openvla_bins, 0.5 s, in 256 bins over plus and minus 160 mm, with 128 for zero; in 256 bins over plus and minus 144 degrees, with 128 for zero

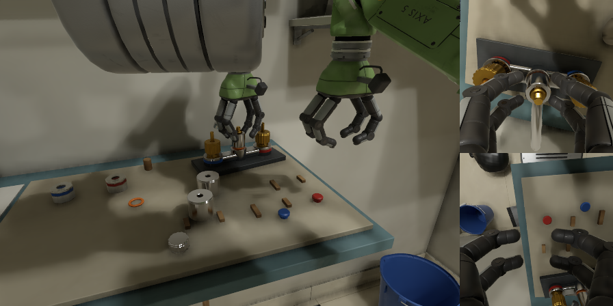R 202 -19 516, 3 91 40, -97 12 -21, 35, tips 19 -26 131, 18 25 131, -18 24 130, -18 -25 131. L 26 -52 703, 3 91 41, -83 25 -50, 34, tips 18 26 147, 18 -25 147, -18 -25 147, -18 25 147. Base. Camera 336, -3 -91 -41

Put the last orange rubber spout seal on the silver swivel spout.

128 128 128 128 128 128 71 128 128 128 128 128 128 128 128 128 128 128 128 106 99 101 128 128 128 65 128 127 128 128 128 128 128 128 128 128 127 128 128 128 128
